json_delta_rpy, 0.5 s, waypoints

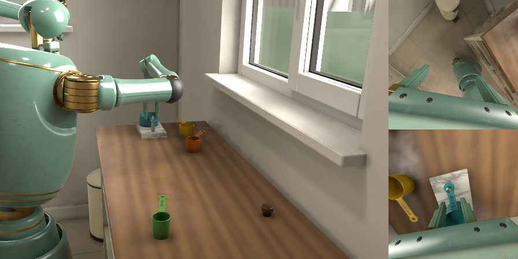R 580 -77 78, 0 0 -100, -80 60 0, 34. L 366 303 246, 0 0 -100, 0 -100 0, 110. Base. Camera -610 -1194 541, 76 57 -30, 61 -79 3

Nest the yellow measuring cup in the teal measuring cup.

{"right": {"position": {"x": 0.1, "y": 0.5, "z": 22.8}}, "left": {"position": {"x": -0.2, "y": 0.1, "z": 0.1}}}
